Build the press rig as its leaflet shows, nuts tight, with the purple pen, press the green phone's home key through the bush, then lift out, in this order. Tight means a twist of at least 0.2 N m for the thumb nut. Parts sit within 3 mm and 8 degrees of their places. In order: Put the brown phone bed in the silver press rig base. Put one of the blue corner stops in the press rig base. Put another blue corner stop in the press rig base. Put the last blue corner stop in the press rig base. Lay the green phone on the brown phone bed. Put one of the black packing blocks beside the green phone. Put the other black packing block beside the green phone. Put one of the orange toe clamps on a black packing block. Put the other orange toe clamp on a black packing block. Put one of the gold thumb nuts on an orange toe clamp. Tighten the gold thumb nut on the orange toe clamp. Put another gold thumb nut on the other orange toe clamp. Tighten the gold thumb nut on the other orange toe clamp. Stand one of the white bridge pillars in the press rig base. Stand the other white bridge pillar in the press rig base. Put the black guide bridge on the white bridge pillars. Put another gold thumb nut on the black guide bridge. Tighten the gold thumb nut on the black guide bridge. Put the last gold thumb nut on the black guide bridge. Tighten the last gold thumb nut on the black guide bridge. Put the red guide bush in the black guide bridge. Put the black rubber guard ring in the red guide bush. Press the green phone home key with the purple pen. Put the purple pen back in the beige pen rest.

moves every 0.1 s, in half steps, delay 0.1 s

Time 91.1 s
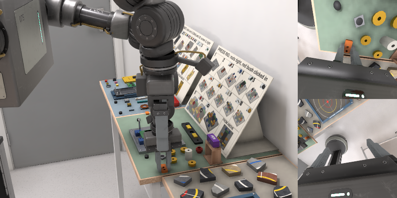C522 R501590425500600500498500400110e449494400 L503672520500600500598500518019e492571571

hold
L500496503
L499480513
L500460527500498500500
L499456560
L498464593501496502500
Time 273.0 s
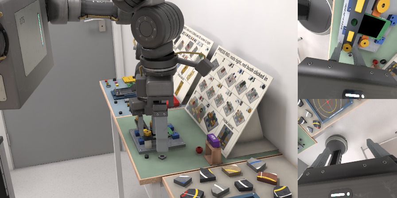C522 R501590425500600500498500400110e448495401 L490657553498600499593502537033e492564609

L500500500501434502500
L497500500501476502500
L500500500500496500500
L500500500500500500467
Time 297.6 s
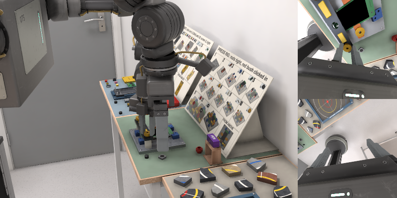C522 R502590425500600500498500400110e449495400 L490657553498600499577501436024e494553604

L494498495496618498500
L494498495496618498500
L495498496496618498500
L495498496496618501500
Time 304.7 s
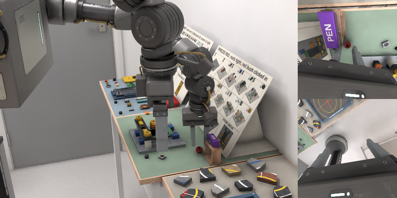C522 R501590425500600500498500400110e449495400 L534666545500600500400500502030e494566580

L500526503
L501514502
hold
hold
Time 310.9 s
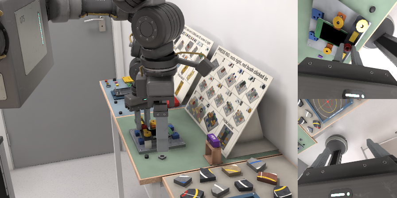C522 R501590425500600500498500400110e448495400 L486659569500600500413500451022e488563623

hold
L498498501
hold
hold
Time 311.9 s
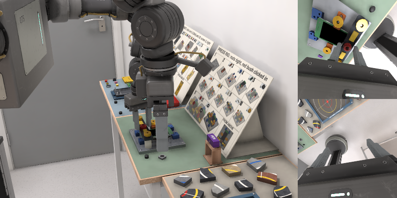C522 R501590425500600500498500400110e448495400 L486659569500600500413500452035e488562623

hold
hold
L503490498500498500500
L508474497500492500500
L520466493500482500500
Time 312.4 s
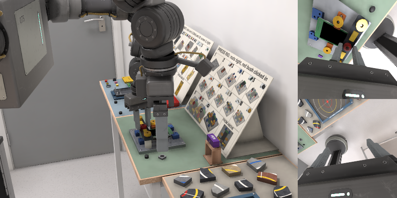C522 R501590425500600500498500400110e448495400 L486657569500600500413500451030e488561623

L529472489500470500500
L540482484500462500505
L543490484500460500500
L544492486500460500500
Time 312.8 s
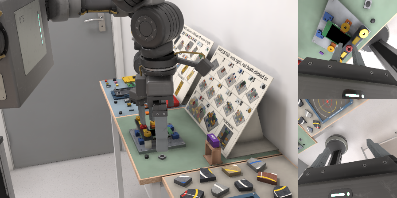C522 R501590425500600500498500400110e448495400 L492652567500600500423500436030e489558622

L541492485500460500497
L541490485500460500500
L543490484500460500500e508490477
L544490486500460500500e510476473
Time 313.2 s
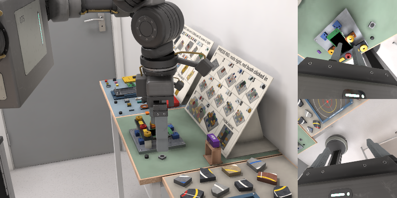C522 R501590425500600500498500400110e448495400 L502650564500600500447500415032e491557617

L543490484500462500500e511476470
L544490483500460500500e507484473
L542490482500460500500
L543492484502460499500
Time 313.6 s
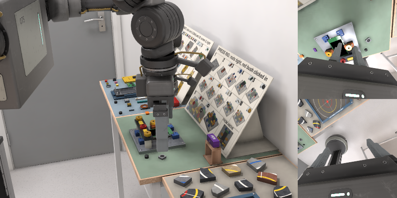C522 R501590425500600500498500400110e449495400 L511648560499600500473500404032e493553612

L541492485502462499500
L543490484499460498500e509486471
L541490485499460498500e508480470
L543490484500460500500
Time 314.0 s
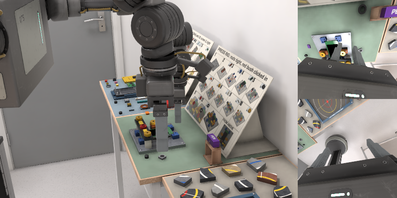C522 R501590425500600500498500400110e448495400 L519647557500600500501500400032e494552606

L543490484500460500500
L541492485500460500500
L541490485502460499500
L540490484500460500500
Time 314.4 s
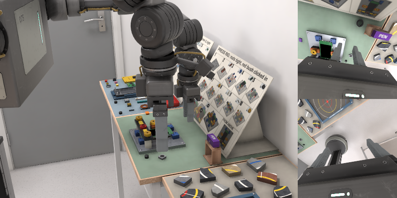C522 R501590425500600500498500400110e449495400 L528645554500600500529500404032e495552599

L539490482500460500500e505488455
L540492481499462498500
L543490481500462497500
L541504485502464499500
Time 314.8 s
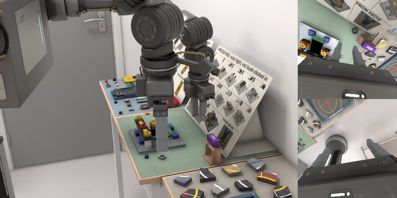C522 R501590425500600500498500400110e448495400 L536643551500600500554500416032e496551590

L536526489500468500500
L524550492500478500500
L510564497
L503572498
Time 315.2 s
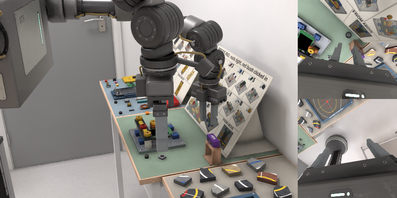C522 R501590425500600500498500400110e448495400 L542648549500600500569500427032e495556581

L501576502
L501570502
L501558502
L500540500
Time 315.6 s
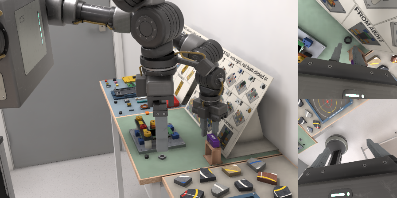C522 R501590425500600500498500400110e448495400 L542662549500600500569500428032e493567575

hold
L500504500
L500500500500498500500
hold
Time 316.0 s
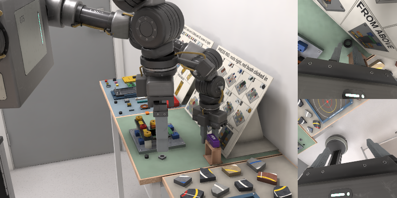C522 R501590425500600500498500400110e449495400 L543668549500600500569500428032e492572573

hold
hold
L501504502
L501508502
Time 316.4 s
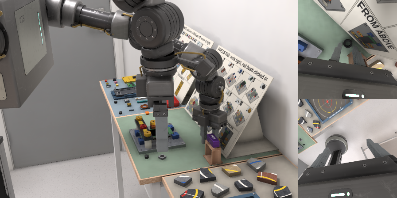C522 R501590425500600500498500400110e449495400 L543668549500600500570500428032e492572572

L500512500
L500512500
L500512500
L500512500
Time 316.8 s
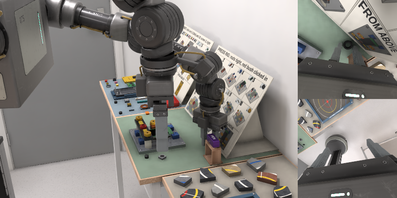C522 R501590425500600500498500400110e449495400 L543670549500600500570500428032e491574570

L500512500
L500510500
L500504500
hold
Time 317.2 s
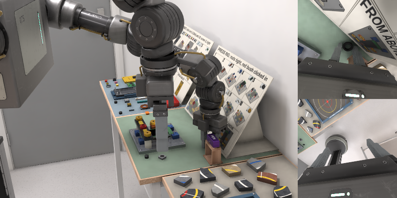C522 R501590425500600500498500400110e449495400 L543672549500600500570500428032e490576568

hold
L500500500500500500468
hold
hold
hold
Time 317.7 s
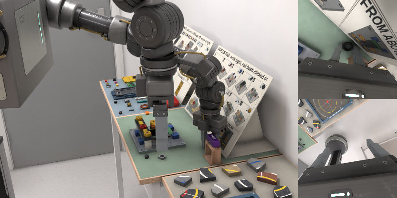C522 R501590425500600500498500400110e449495400 L543672549500600500570500428030e490576568

L498496501
L500478503
L501454502
L500424503
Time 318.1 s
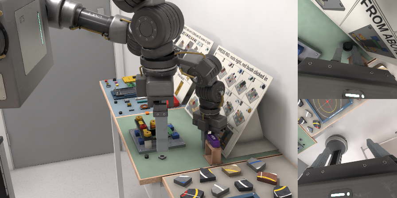C522 R501590425500600500498500400110e449495400 L542671549500600500570500428026e490575570

L490408503
L459424515
L425454526
L404480537e500478620
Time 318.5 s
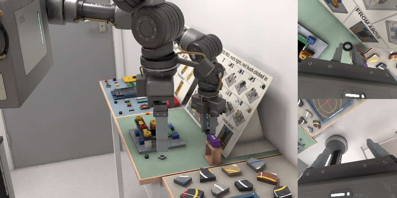C522 R501590424500600500498500400110e449495400 L540655550500600500570500428026e495562584

L396488540e493474606
L389496541e489484591
L389498538e486498579
L388500536e484504570
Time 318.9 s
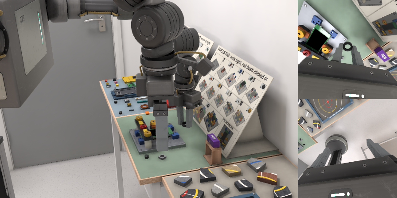C522 R501590425500600500498500400110e449495400 L517652558501600500570499428026e493558610

L389496538e484500560
L392496538e486486549
L395496539e488484538
L416508531e491494529
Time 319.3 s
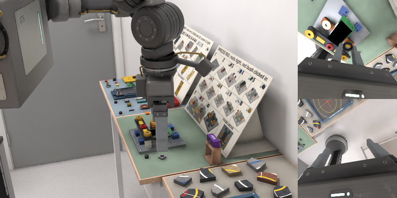C522 R501590425500600500498500400110e449495400 L496651565501600500570499428026e490556620

L447520519
L476518508
L491510504
hold
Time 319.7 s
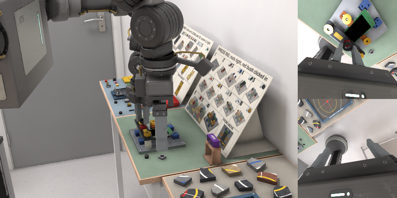C522 R501590425500600500498500400110e448495400 L486654568500600500570500428026e489558623

hold
hold
L499502498
L499506498
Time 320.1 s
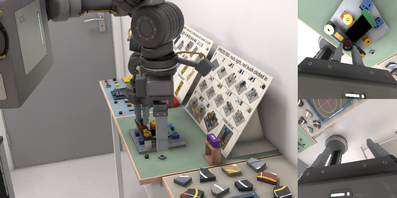C522 R501590425500600500498500400110e448495400 L486654569500600500570500428026e489558623

L497510500
L497512500
L499514498
L502512499
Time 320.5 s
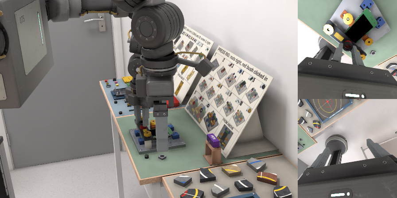C522 R501590425500600500498500400110e448495400 L485656568500600500570500428026e489559622

L500500500
hold
hold
hold
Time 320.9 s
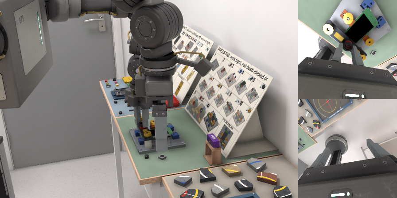C522 R501590425500600500498500400110e448495400 L485656568500600500570500428026e489559622

hold
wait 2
L500500500
L499502498
hold
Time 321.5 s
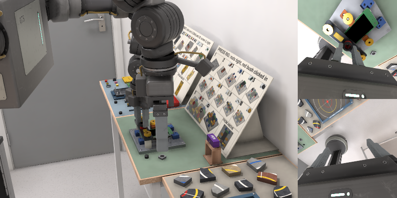C522 R501590425500600500498500400110e448495400 L486656568500600500570500428026e489560622

L500502500
L502502499
hold
L499504498
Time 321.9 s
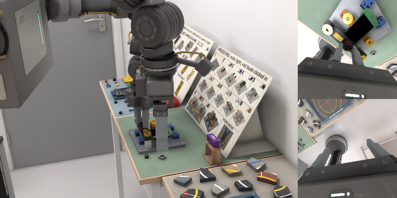C522 R501590425500600500498500400110e448495400 L486657568500600500570500428026e489560622

L497506500
hold
hold
L500500500
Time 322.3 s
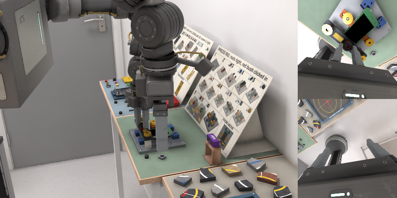C522 R501590425500600500498500400110e448495400 L486657568500600500570500428026e489560622

hold
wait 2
L500500500500500500514
L500500500500500500507
hold
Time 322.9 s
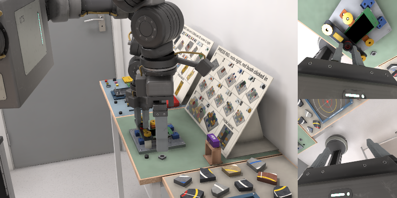C522 R501590425500600500498500400110e448495400 L486657568500600500570500428030e489560622

hold
hold
hold
L500496500500500500531
L502478499
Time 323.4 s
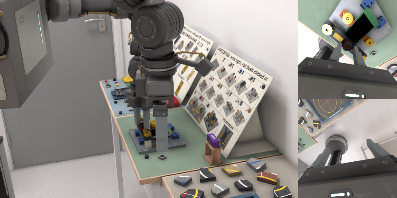C522 R501590425500600500498500400110e448495400 L486657568500600500570500428033e489560622

L510462493500504500500
L534452475502510499500
L560456460502516499500
L579472446500520500500
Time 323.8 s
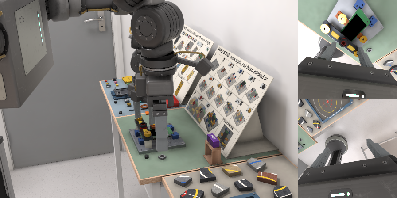C522 R501590425500600500498500400110e448495400 L490649565500600500566500425064e490555620

L588490441500524500500
L593500441500524500500
L594498440499524498500e516490422
L594498440499524498500e513488415
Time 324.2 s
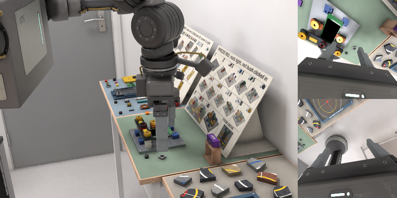C522 R501590425500600500498500400110e448495400 L511647552500600500552500415064e494552604

L594498440499526498500
L594496440499526498500
L594496445500524497500
L589500449502522499500
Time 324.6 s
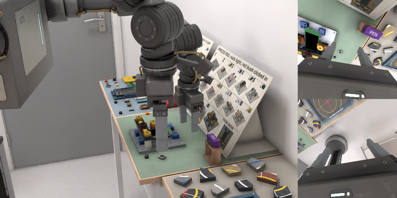C522 R501590425500600500498500400110e448495400 L527646542500600500538500407064e496551590

L581506454502520499500
L559514465500516497500
L536518479500510497500
L517514493
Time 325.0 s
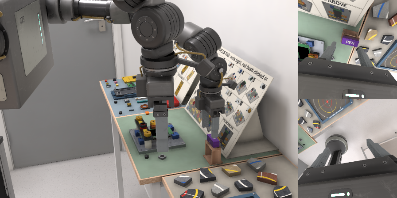C522 R501590424500600500498500400110e448495400 L542649533500600500525500403064e492557563

hold
hold
hold
L500504500
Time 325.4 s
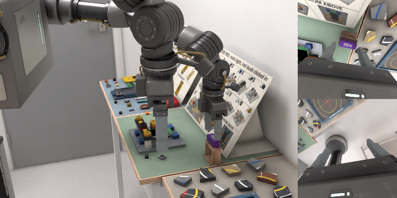C522 R501590425500600500498500400110e448495400 L543649533500600501525500403064e491558562

L500516497
L502530496
L503536498
L503532500
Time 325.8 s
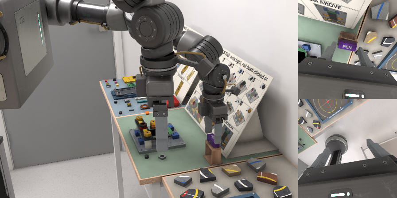C522 R501590425500600500498500400110e448495400 L543654532500600501525500403064e490563559

L500518500
L500506500
L500500500
L500500500500502500460
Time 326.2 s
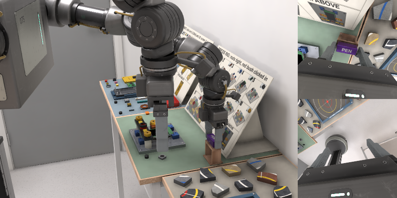C522 R501590425500600500498500400110e448495400 L543656532500600501525500403064e489565557

L500500500500500500460
L500500500500500500460
L500500500500500500460
L500500500500500500490
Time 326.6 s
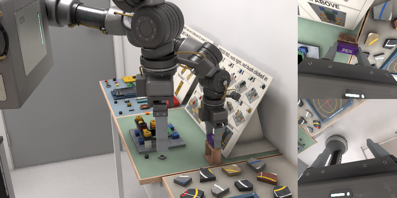C522 R501590425500600500498500400110e448495400 L543657532500600501525500403054e489565557

L500500500500500500490
L500496500500500500490
L498480501
L500460503
L498442501
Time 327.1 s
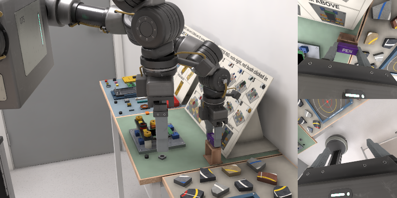C522 R501590425500600500498500400110e448495400 L543654532501600501525501403054e490564558

L497434500
L496422501
L490416507
L468430523
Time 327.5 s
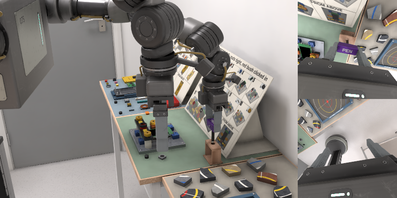C522 R501590425500600500498500400110e448495400 L543638533501600501525500403054e493549565

L440454543498500501500
L418480557e514462633
L407498562e505478624
L404508562e499490604
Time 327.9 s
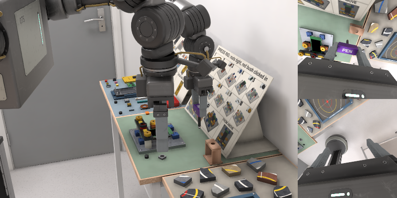C522 R501590425500600500498500400110e448495400 L528632542501600500524500403054e495541589

L404510562
L403508560
L403508560e487492581
L402510563e484484570
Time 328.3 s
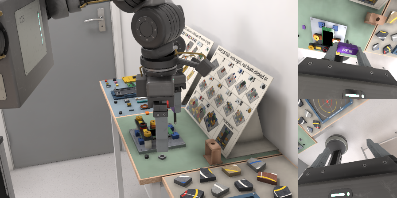C522 R501590424500600500498500400110e448495400 L509634554501600500524500403054e493540608

L405512563e483488559
L409514558
L417516552
L439520539
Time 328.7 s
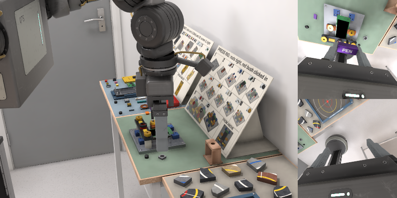C522 R501590425500600500498500400110e449495400 L493636564501600500524499403054e490539617

L461522525
L483516510
hold
hold
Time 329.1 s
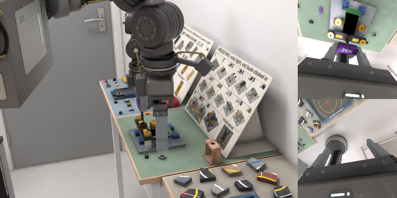C522 R501590425500600500498500400110e448495400 L486639569500600500525500403054e489542623

hold
hold
L501500502
L502502503
L502504503
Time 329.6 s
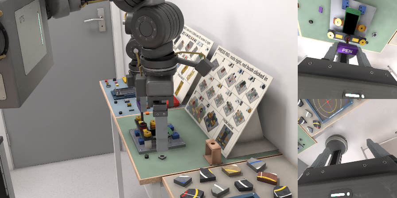C522 R501590425500600500498500400110e448495400 L486639569500600500525500403054e489542622

L501508502
L500512500
L499512498
L499512498
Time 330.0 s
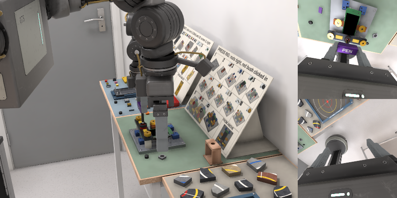C522 R501590425500600500498500400110e448495400 L486641569500600500525500403054e489544623

L500512500
L500512500
L500512500
L500512500
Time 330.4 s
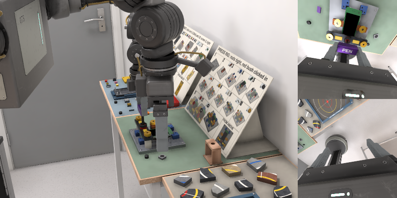C522 R501590425500600500498500400110e448495400 L486644569500600500525500403054e489546622

L500510500
L500510500
L500510500
L500512500
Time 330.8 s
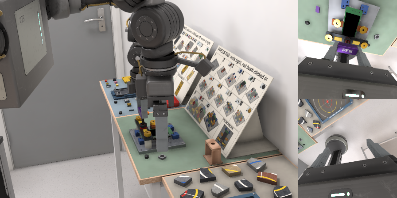C522 R501590425500600500498500400110e448495400 L486646569500600500524500403054e489548622

L500512500
L500512500
L498512501
L498512501
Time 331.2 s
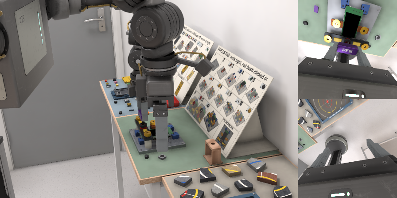C522 R501590425500600500498500400110e448495400 L487648569500600500525500403054e489550622

L498510501
L500510500
L500508500
hold
